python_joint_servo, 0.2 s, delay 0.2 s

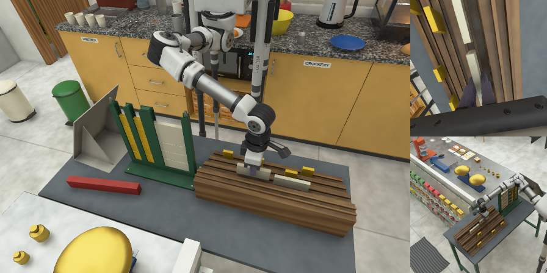R joints 17 108 -106 97 -73 73 -16, 706 252 128, 0 0 -100, 100 0 0, 11. Torso joints 686. Base. Camera 1222 302 803, -65 -27 -71, -32 95 -6
arm.servo_j([0.304, 1.892, -1.855, 1.692, -1.271, 1.266, -0.276])
arm.gripper.move(0.011)
torso.move(0.686)
base.move(0.000, 0.000, 0.000)

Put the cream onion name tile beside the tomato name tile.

arm.servo_j([0.350, 1.913, -1.709, 1.686, -1.242, 1.405, -0.287])
arm.gripper.move(0.000)
